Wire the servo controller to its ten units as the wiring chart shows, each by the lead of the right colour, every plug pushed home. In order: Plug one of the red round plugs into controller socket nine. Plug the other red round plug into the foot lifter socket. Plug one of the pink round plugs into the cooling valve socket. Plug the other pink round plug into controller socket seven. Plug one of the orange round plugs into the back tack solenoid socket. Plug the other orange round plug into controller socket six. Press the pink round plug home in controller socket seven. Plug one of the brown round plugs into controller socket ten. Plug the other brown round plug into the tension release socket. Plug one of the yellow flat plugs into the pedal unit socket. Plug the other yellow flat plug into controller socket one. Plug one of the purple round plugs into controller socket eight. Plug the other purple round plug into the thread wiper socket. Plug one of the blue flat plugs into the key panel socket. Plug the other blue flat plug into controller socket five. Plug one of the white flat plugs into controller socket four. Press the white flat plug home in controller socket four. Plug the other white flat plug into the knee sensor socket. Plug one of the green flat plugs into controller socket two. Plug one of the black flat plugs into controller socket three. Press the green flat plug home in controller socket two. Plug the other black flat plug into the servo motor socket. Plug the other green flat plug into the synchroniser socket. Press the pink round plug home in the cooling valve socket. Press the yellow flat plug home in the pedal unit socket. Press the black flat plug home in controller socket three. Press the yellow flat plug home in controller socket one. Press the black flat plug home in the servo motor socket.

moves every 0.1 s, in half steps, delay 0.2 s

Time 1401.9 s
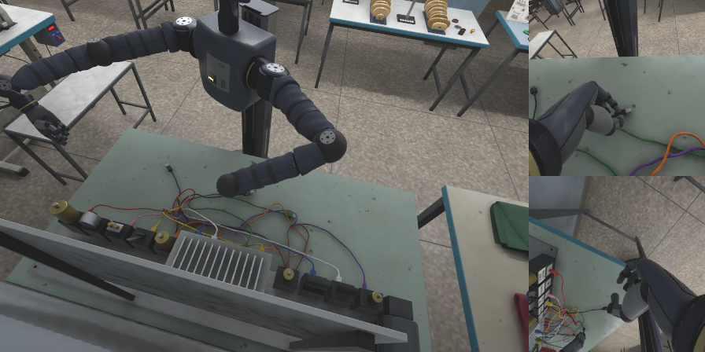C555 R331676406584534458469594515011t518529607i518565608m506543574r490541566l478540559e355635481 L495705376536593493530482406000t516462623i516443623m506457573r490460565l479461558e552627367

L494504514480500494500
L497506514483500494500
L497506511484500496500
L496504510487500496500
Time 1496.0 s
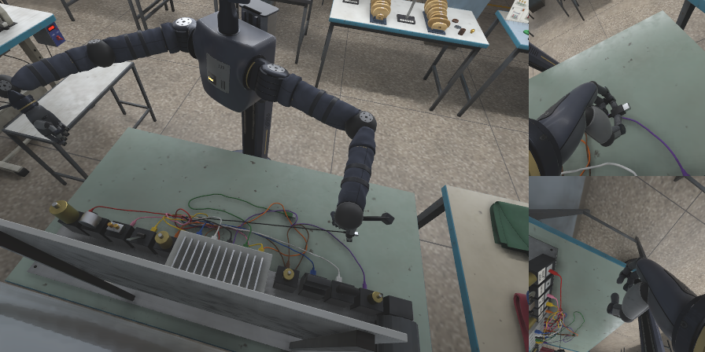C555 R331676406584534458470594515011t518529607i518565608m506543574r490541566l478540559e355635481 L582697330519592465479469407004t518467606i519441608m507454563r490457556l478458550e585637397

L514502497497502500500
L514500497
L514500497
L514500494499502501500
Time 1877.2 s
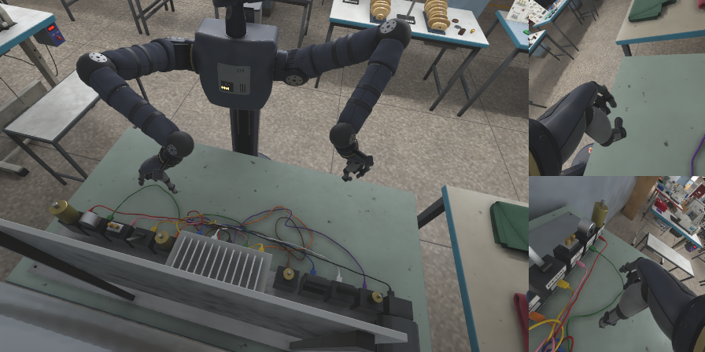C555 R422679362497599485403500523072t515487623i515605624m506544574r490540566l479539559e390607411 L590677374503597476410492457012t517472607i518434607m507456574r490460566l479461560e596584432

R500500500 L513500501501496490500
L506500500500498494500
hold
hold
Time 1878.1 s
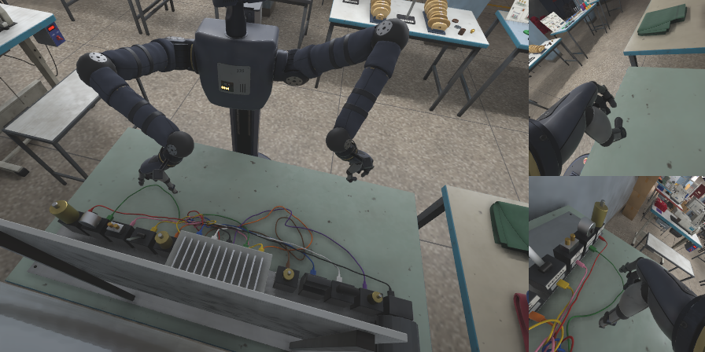C555 R421679362496599485403500524072t515487623i515605624m506544574r490540566l479539559e389607412 L592678373512597477411500454012t517472607i518434607m507456574r490460566l479461560e592583427

B500500448
R496500501 B500500439
L499500499 B500500431
R499500501 B500500426
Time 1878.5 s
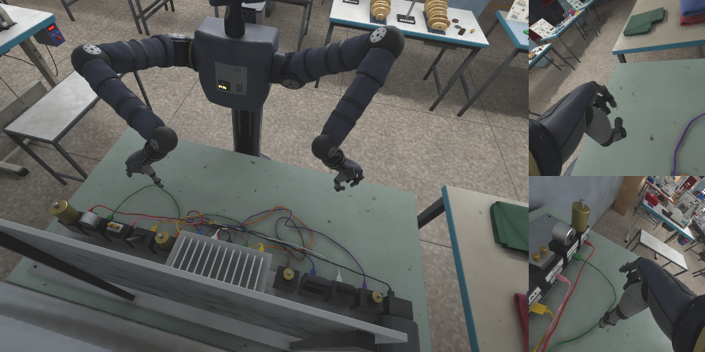C555 R404679372494599485407500537072t515487623i515605624m506544574r490540566l479539559e378607427 L575678360509597476406500466012t517472607i518434607m507456574r490460566l479461560e581583411

L497498500 B500500423
R499500501 B500500421
B500500422
B500500424
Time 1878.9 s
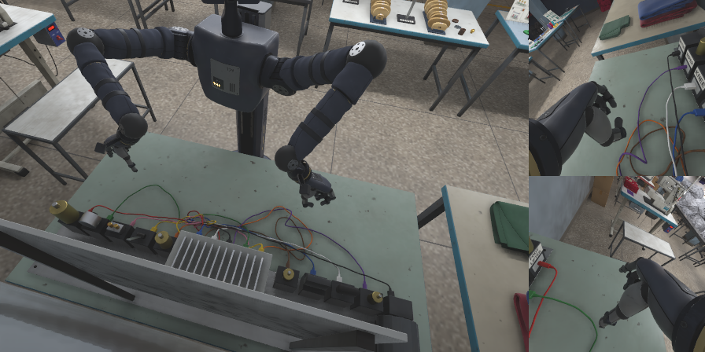C555 R380679393491599487417500556072t515487623i515605624m506544574r490540566l479539559e366607453 L544678343503597474401500488012t517472607i518434607m507456574r490460566l479461560e560583391

B500500429
B500500436
B500500444
L503500500 B500500454
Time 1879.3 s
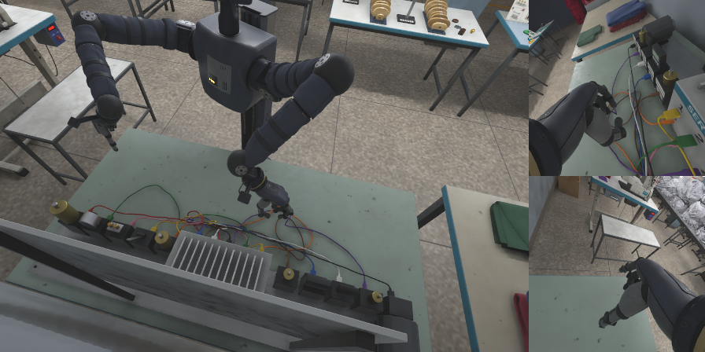C555 R361679418489599489432500573072t515487623i515605624m506544574r490540566l479539559e361607479 L510677333497597474401500510012t517472607i518434607m507456574r490460566l479461560e537583378

R501500499 B500500465
L503500500 B500500477
R503500497 B500500489
R503498497 L506500500
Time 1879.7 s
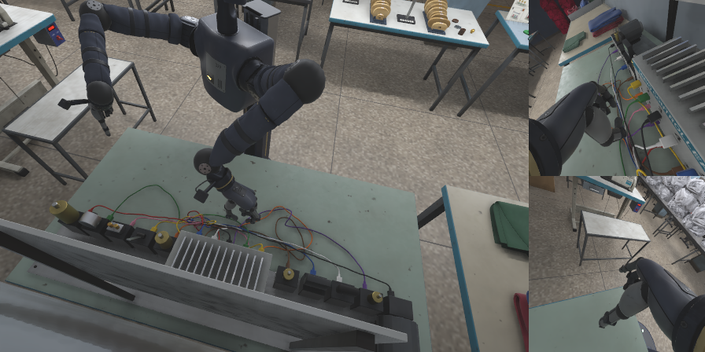C555 R352679434487599490441500581072t515487623i515605624m506544574r490540566l479539559e361607493 L490677332494597475403500523012t517472607i518434607m507456574r490460566l479461560e525583372

hold
hold
R500500500
hold
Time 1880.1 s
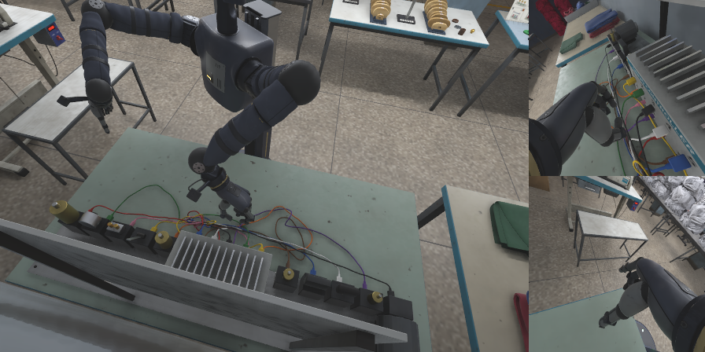C555 R352679435487599491442500582072t515487623i515605624m506544574r490540566l479539559e361607493 L489677331494597475403500524012t517472607i518434607m507456574r490460566l479461560e525583372

hold
L500500500
hold
hold
Lt500497499i500502500
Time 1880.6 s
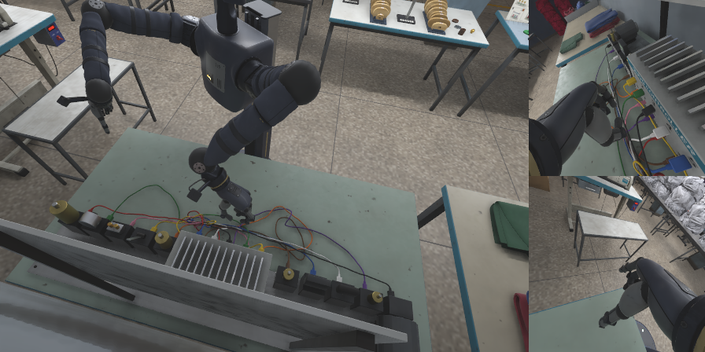C555 R352679435487599491442500582072t515487623i515605624m506544574r490540566l479539559e361607493 L489677332494597475403500524012t517472607i518434607m507456574r490460566l479461560e525583372

L499502499t500498499i500501500l500500499
L499504496
L497504494500498500500i500501500
L496506493t501497499i501504499m500500498r500500498l501500499
L494506491500498500500t500501500i500500501m499500500r501500500l501500500
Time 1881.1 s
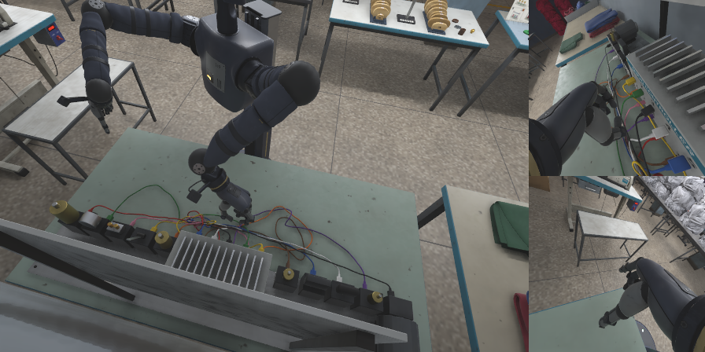C555 R352679435487599491442500582072t515487623i515605624m506544574r490540566l479539559e361607493 L488678331494597475403500523009t517470606i518436607m507456574r490460566l478461559e524583372

L494506491t500499500i500501500
L496508493500498500500t500501501i500500501r500500501l500500501e497512491
L496508493t500499500i500502499e501514490
L496508493500498500500t501496499i501505498m500500498r500500498l500500498e500514492
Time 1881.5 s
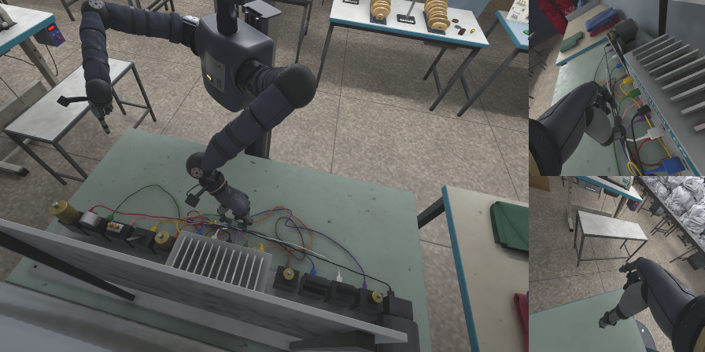C555 R352679435487599491442500582072t515487623i515605624m506544574r490540566l479539559e361607493 L487680329494597475402500522007t517469606i518437608m506456574r490460566l479461559e522585370

L496506493t500499500i500501500m500500501r500501500l501500500e500512492
L496506493500498500500m500500501r500500501l500500501e500512492
L496506493i499498501r500500501l500500501e497512491
L497508491500498500500e496510493
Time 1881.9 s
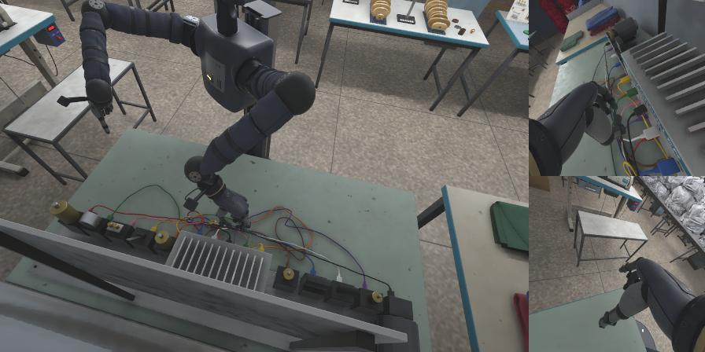C555 R352679435487599491442500582072t515487623i515605624m506544574r490540566l479539559e361607493 L486681327495597475402500521005t518467606i518439607m506456574r490460566l479461559e522588368

L497508491
L496506493500498500500
L496506493
L497506494499498501500
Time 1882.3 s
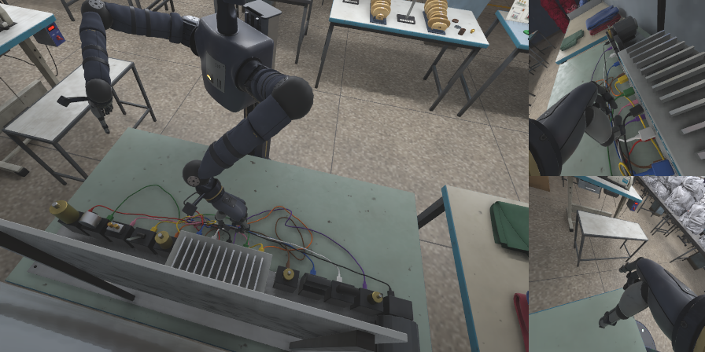C555 R352679435487599491442500582072t515487623i515605624m506544574r490540566l479539559e361607493 L485683326495597475402500519006t517468606i518438608m506456574r490460566l479461559e521589367

L499508493
L499508493
L497510494
L499510496
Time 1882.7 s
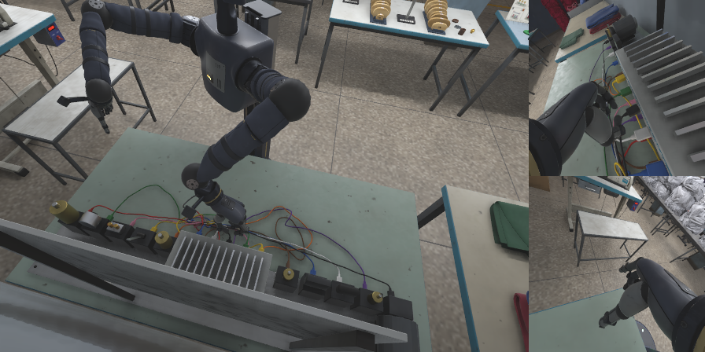C555 R352679435487599491442500582072t515487623i515605624m506544574r490540566l479539559e361607493 L485685324495597474402500518006t517468606i518438608m506456574r490460566l479461559e520590366

L500510497500498500500
L499510499
L499512499
L499512499
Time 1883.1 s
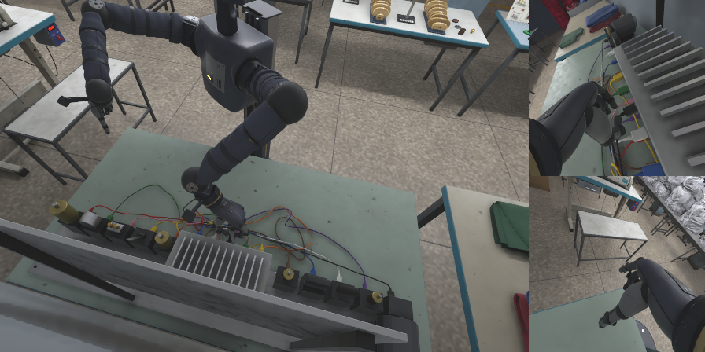C555 R352679435487599491442500582072t515487623i515605624m506544574r490540566l479539559e361607493 L485687323495597474402500517006t517468606i518438608m506456574r490460566l479461559e518592365

L499510499
L500508500
L501506499
L501504499
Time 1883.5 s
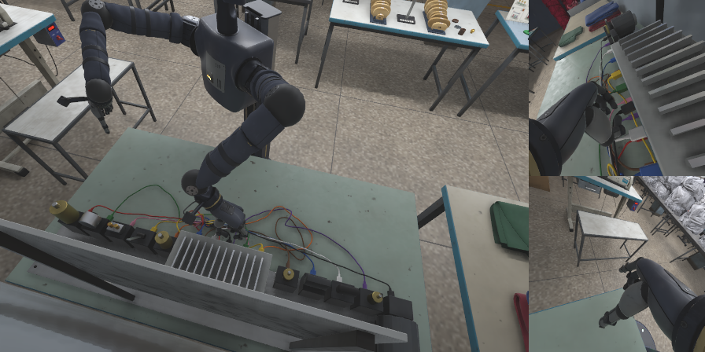C555 R352679435487599491442500582072t515487623i515605624m506544574r490540566l479539559e361607493 L484689323495597474402500517006t517468606i518438608m506456574r490460566l479461559e517593365

hold
hold
L499500499t500498500i500502500
Lt500495500i501505500
L500500497
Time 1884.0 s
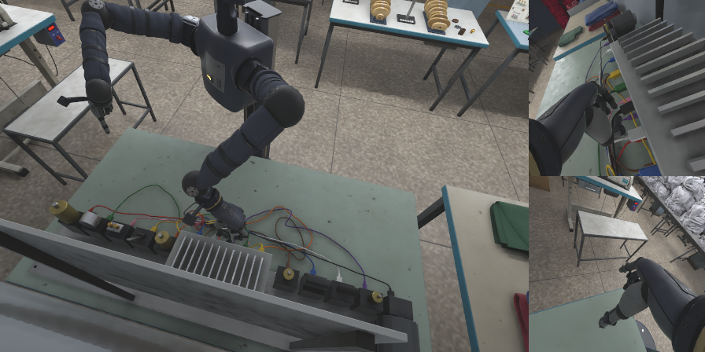C555 R352679435487599491442500582072t515487623i515605624m506544574r490540566l479539559e361607493 L485690323495597474402500517006t517468606i518438608m506456574r490460566l479461559e517593364

L500500497i501505500
Lt500502500i500505500
Lt500503500i500505500
Li500505500
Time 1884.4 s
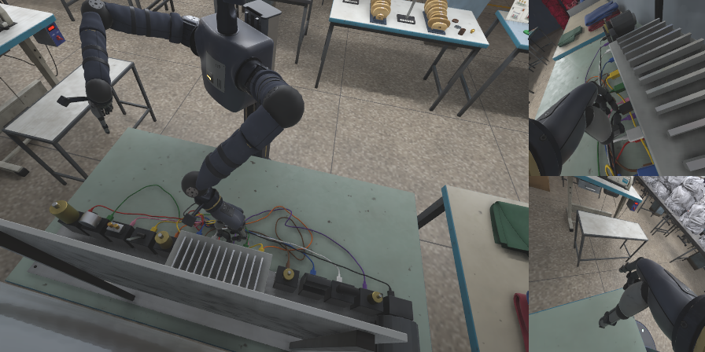C555 R352679435487599491442500582072t515487623i515605624m506544574r490540566l479539559e361607493 L484690322495597474402500517000t517464606i519444608m506456574r490460566l479461559e516593364

Lt501497499i501503498
Lt501491496i501507495m500500497r500500497l500500498
Lt501489495i501508494l501500497
Lm500500497r500500497
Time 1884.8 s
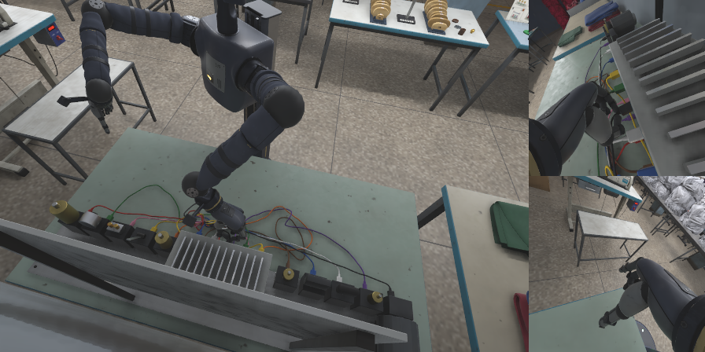C555 R352679435487599491442500582072t515487623i515605624m506544574r490540566l479539559e361607493 L485690322495597474402500517000t517466606i519447608m506456574r490460566l479461559e517593364

Lm500500497r500500497l501499497
L499500499i502508496m500500497r500500497
L499500493500504500500t502491495i502509495m500500497r500500497l500500498
L500498489500506500500t502490495i501510494m500500497r500500497l500500498
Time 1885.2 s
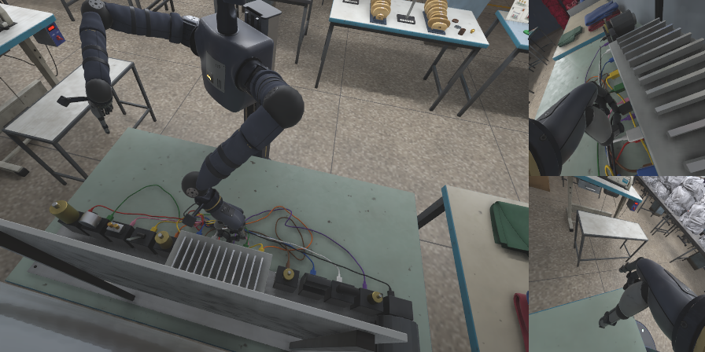C555 R352679435487599491442500582072t515487623i515605624m506544574r490540566l479539559e361607493 L484690322495597474402500517000t517464606i519447607m506456569r490460562l479460555e516593364

L499498484500506500500t501488494i500511493m500500497l500500498
L500500486500504500500t502486493i502512492m500500497r500499498l500499498
L502500484500506500500t503485492i503513492m500500497
L502500482500506500500i503514491m500499498r499499498l500499499
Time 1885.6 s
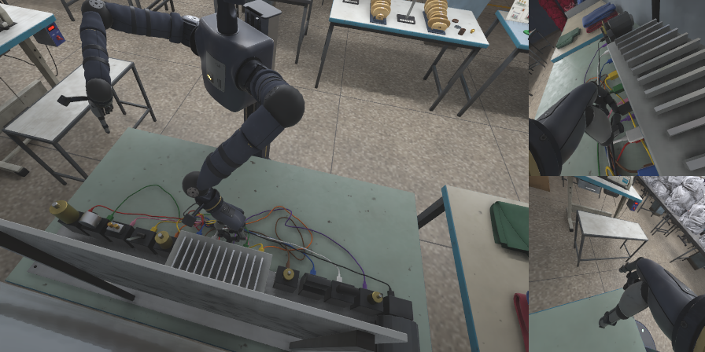C555 R352679436487599490442500582072t515487623i515605624m506544574r490540566l479539559e361607493 L485690322495597475402500521000t516464606i519448607m506456566r491460559l479460553e517593364

L502500482500506500500r499499499l500499499
L500500480499506501500t503484491m500499499
Lr500498499
L499500479
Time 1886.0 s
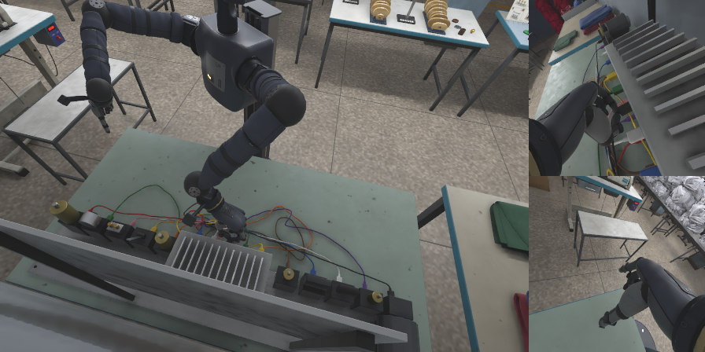C555 R352678436487599490442500582072t515487623i515605624m506544574r490540566l479539559e361607493 L485690321494597475403500524000t516464606i519448607m506455563r490459557l478459551e518593364

hold
hold
hold
hold
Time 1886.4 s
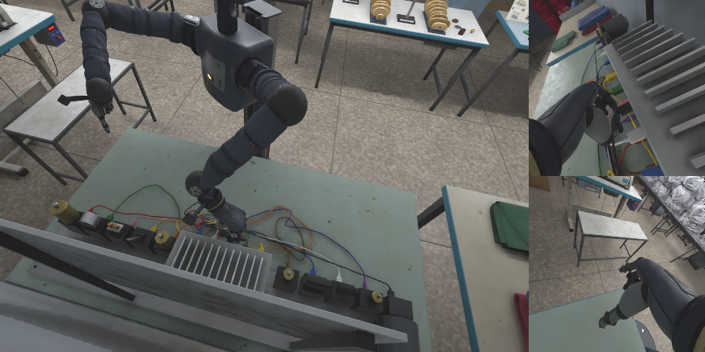C555 R352678436487599490442501582072t515487623i515605624m506544574r490540566l479539559e361607493 L485690321493597475403500525000t516464606i519448607m506455562r490457556l478459551e518593364

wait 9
L499500482
L500500486
L501500493
L503500497
L503500503
L504500507
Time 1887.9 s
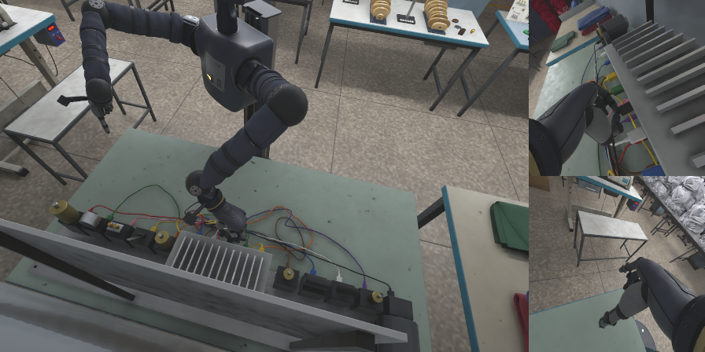C555 R352679435487599491442500582072t515487623i515605624m506544574r490540566l479539559e361607493 L485690321493596475403500525000t516464606i519448607m506455562r490457556l478459551e519593365

L506500509
L506500509
hold
L504500504
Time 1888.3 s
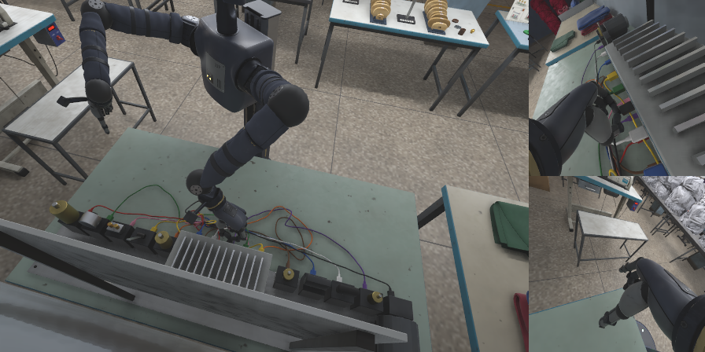C555 R352679435487599491442500582072t515487623i515605624m506544574r490540566l479539559e361607493 L485690322493596474403500525000t517463606i519449607m506455562r490457556l478459551e520593365

hold
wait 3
L501500501
hold
hold
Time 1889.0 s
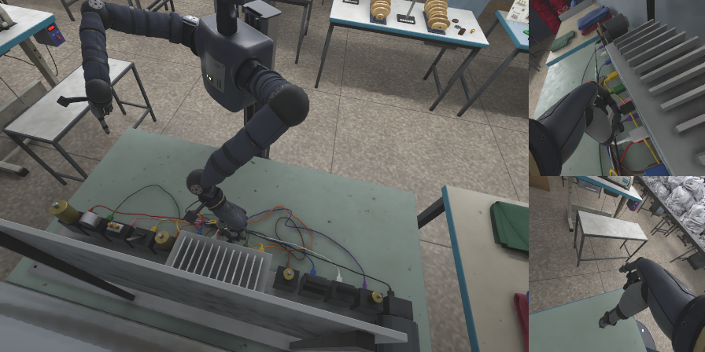C555 R352679435487599491442500582072t515487623i515605624m506544574r490540566l479539559e361607493 L485690322493597475403500525000t517463606i519449607m506455562r490457556l478459551e519593365

hold
L500500500
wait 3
L501500501
L503500503t502490494i502506495m500500502r500501502l500500501
L506500503t501499498i500496499m500501504r500502507l501502506
Lt500505501i498489501m500501510r500502505l501502505
Lt499506502i498488502m500501506l500501503
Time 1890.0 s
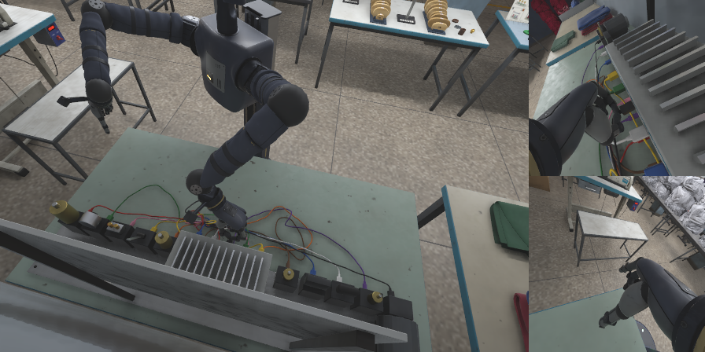C555 R352679435487599491442500582072t515487623i515605624m506544574r490540566l479539559e361607493 L485690322493597475403500525000t518463606i519449607m506455563r490458557l478459552e519593365

Lt499505502r500500502l500500502
Lt499503500i500498500m500500502
Lt498502499m500500503r500500502l500500502
Lt498501499r500500502l500500502
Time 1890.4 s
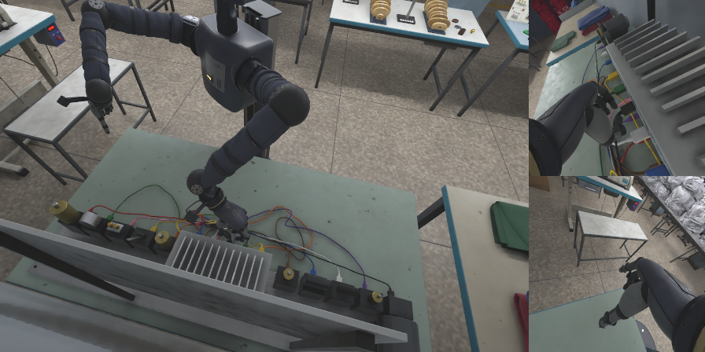C555 R352679435487599491442500582072t515487623i515605624m506544574r490540566l479539559e361607493 L486690322493597475403500525008t518469608i518436608m506456571r490459563l479460557e520593365

Lm500500502r500500502
Lt499500500r500500502
L500496503t499499500
L501492504
L501484507t499499499
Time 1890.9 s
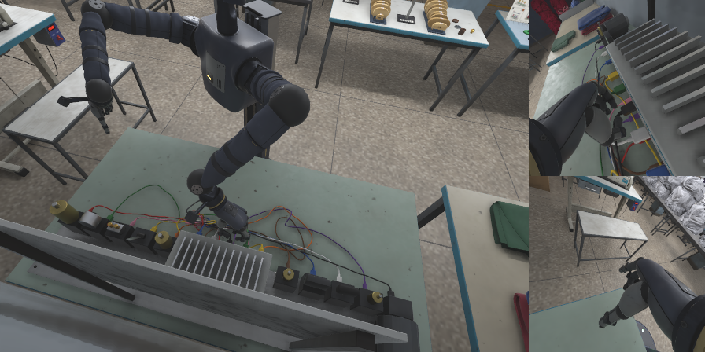C555 R352679435487599491442500582072t515487623i515605624m506544574r490540566l479539559e361607493 L486690322493597475403500525009t518470607i518437608m506457574r490459566l479460559e520593365

L503478509t499498499
L504474510
L506474509
L506472511t501500500
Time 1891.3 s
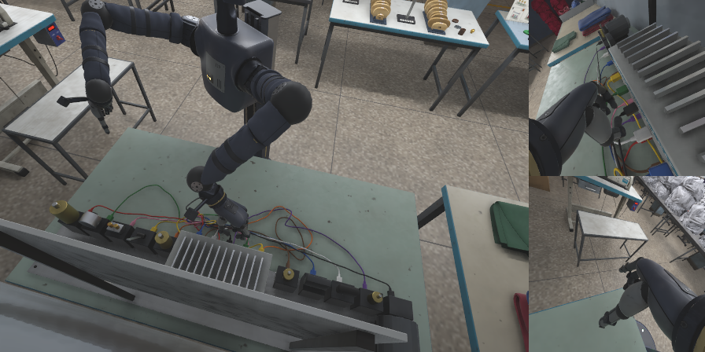C555 R352679435487599491442500582072t515487623i515605624m506544574r490540566l479539559e361607493 L486686324493597475403500525007t517469606i518437608m506457574r490459566l479460559e522590367

L510472516
L515476516
L515484513
L510492507
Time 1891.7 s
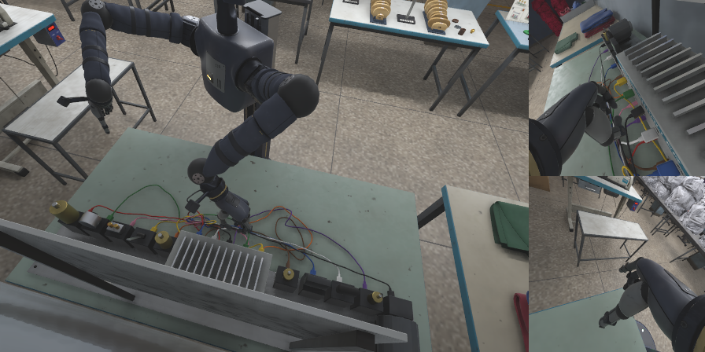C555 R352679435487599491442500582072t515487623i515605624m506544574r490540566l479539559e361607493 L488681327493597475403500525007t517469606i518437608m506457574r490459566l479460559e527588370

hold
hold
hold
L507500499
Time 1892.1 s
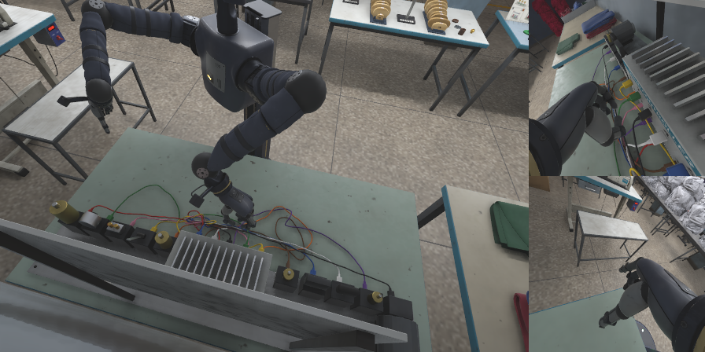C555 R352679435487599491442500582072t515487623i515605624m506544574r490540566l479539559e361607493 L490679328493597475403500525007t518469606i518437608m506457574r490459566l479460559e528587370

L516502499
L524502496500498500500
L531502495
L540502492501498499500
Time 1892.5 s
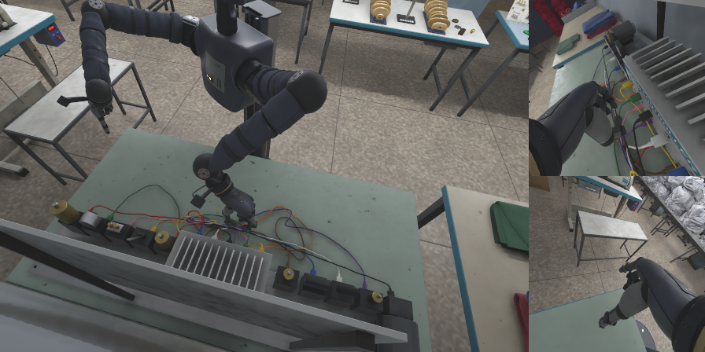C555 R352679435487599491442500582072t515487623i515605624m506544574r490540566l479539559e361607493 L492679328493597475403500525007t518469606i518437608m506457574r490459566l479460559e531588371

L547502493501496499500
L550500493
L548500492500496500500
L542500492
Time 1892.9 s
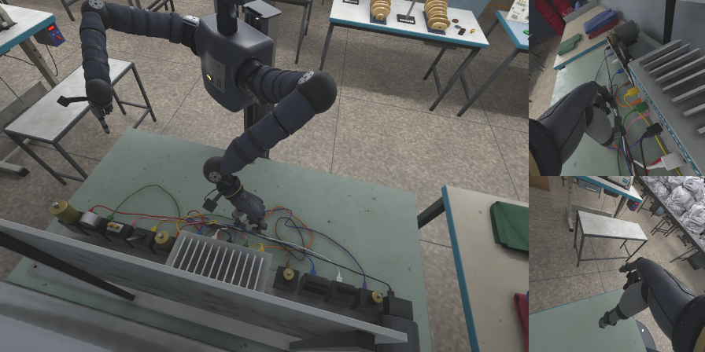C555 R352679435487599491442500582072t515487623i515605624m506544574r490540566l479539559e361607493 L501680326494597475403500523007t518469606i518437608m506457574r490459566l479460559e538589373

L535500493499498499500
L525500494
L517500497
L507500499500498500500
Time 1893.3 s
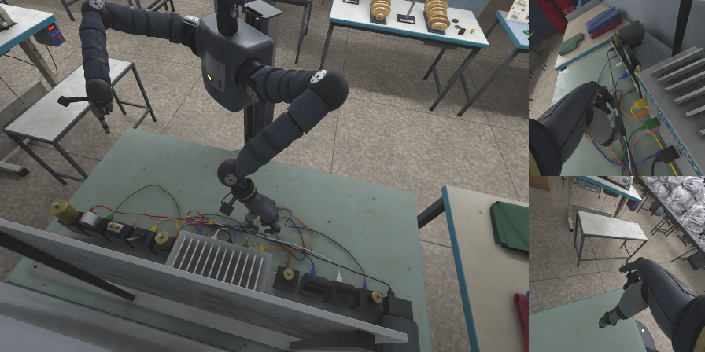C555 R352679435487599491442500582072t515487623i515605624m506544574r490540566l479539559e361607493 L509680324494597475402500522007t518469606i518437608m506457574r490459566l479460559e543589376

L503500500
hold
hold
L500500500
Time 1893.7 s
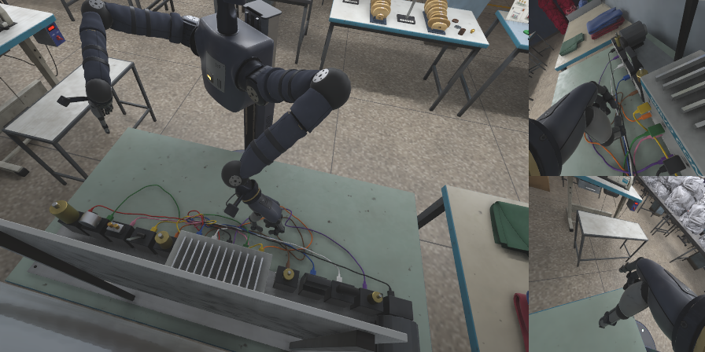C555 R352679435487599491442500582072t515487623i515605624m506544574r490540566l479539559e361607493 L511680324495597475402500521007t518469606i518437608m506457574r490459566l479460559e544589376

L499502499i500501500
L499502496
L499504493
L497504491
L497504491
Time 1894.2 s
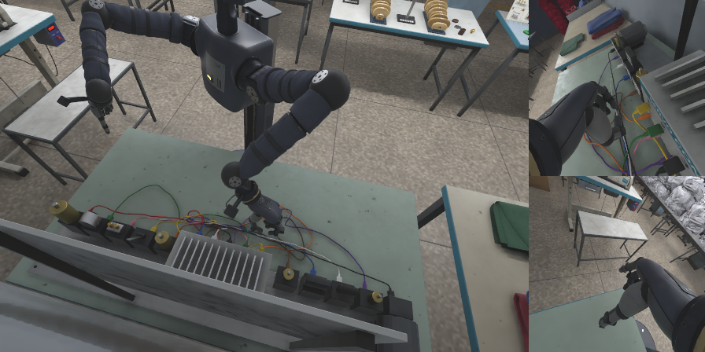C555 R352679435487599491442500582072t515487623i515605624m506544574r490540566l479539559e361607493 L511681323495597475402500521007t518469606i518438608m506457574r490459566l479460559e544589376

L499506490
L499506490
L499506490
L497506491
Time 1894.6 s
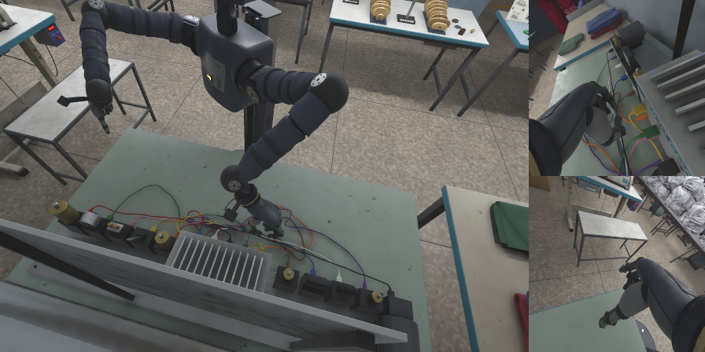C555 R352679435487599491442500582072t515487623i515605624m506544574r490540566l479539559e361607493 L510682321495597475402500521007t518469606i518438608m506457574r490459566l479460559e543591374

L497506491
L497506491
L497506491
L499506493
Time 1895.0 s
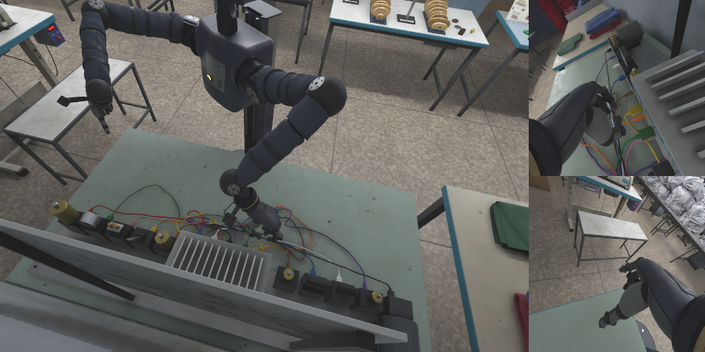C555 R352679435487599491442500582072t515487623i515605624m506544574r490540566l479539559e361607493 L510683319495597475402500521007t518469606i518438608m506457574r490459566l479460559e542592373

L499508493
L499510493
L499510493
L499510496
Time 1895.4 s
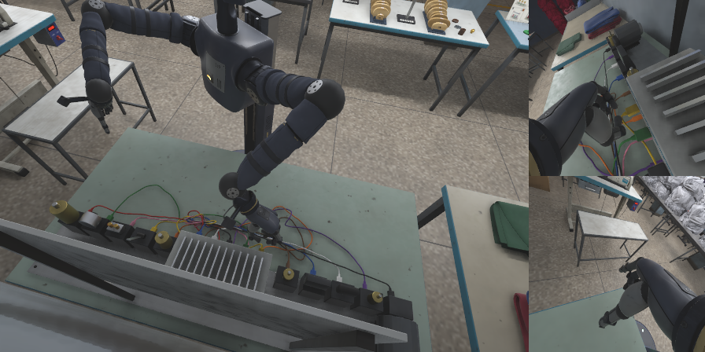C555 R352679435487599491442500582072t515487623i515605624m506544574r490540566l479539559e361607493 L510685317495597475402500521007t518469606i518438608m506457574r490459566l479460559e541593371

L500512497
L501512499
L500510500
L499510499499502499500
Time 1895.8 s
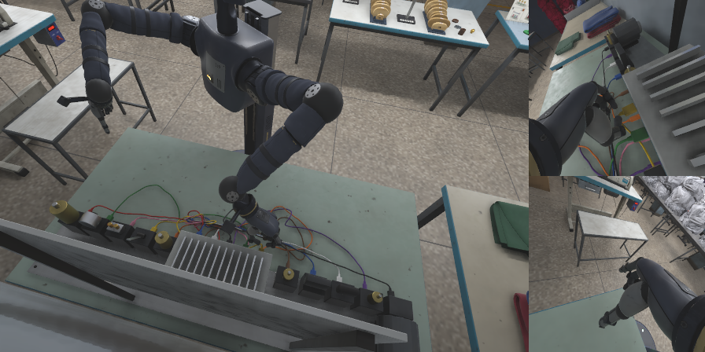C555 R352679435487599491442500582072t515487623i515605624m506544574r490540566l479539559e361607493 L509687316495597475402500521007t518469606i518438608m506457574r490459566l479460559e540595370

L499510499
L499508499500500500500
L500506500
hold
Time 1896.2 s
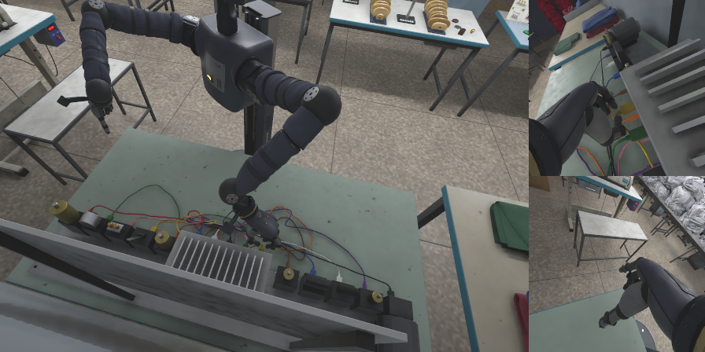C555 R352679435487599491442500582072t515487623i515605624m506544574r490540566l479539559e361607493 L509690316495597475402501521007t518469606i518438608m506457574r490459566l479460559e539596369

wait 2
L499498499t500495500i500505500
L499500496
Li501505500
L499500499t500498500i501505500
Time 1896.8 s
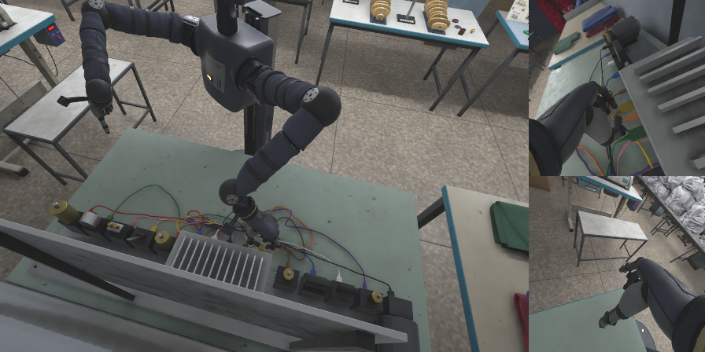C555 R352679435487599491442500582072t515487623i515605624m506544574r490540566l479539559e361607493 L509690316495597475402500521003t518466606i518440608m506457574r490459566l479460559e539596369

Li501505500
Lt500498500i500501500
Lt500499499i500504498
Lt501492495i502510494m500500497r500500497l500500498
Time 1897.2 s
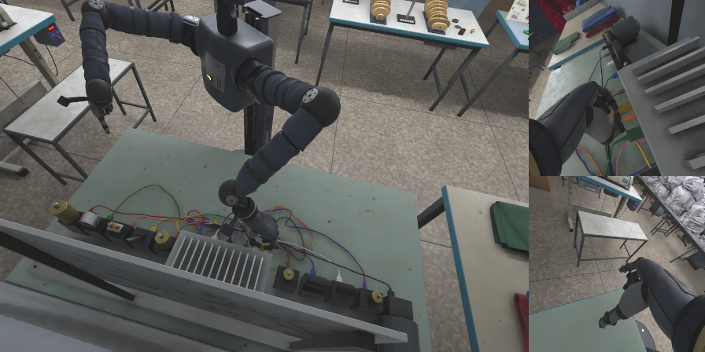C555 R352679435487599491442500582072t515487623i515605624m506544574r490540566l479539559e361607493 L509690316495597475402500521000t517464607i519445609m506457574r490459566l479460559e539596369

Lt502486492i503515491
Lt502485492i502515490m500500497r500500497l501500497
L497498497m500500497r500500497
Lt502486492m500500497r500500497l501499498
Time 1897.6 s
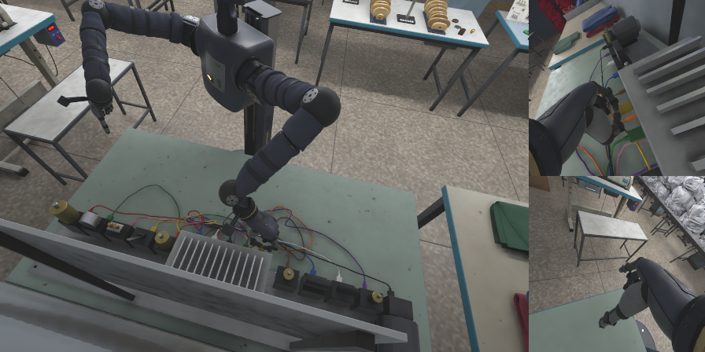C555 R352679435487599491442500582072t515487623i515605624m506544574r490540566l479539559e361607493 L509690316495597475402500521000t518462605i520447608m506457571r490459563l479460557e539596369

Lm500500497r500500497l500500498
Lm500500497r500500497l500500498
L499498493500502500500
L497498489m500500497r500499497l500499498
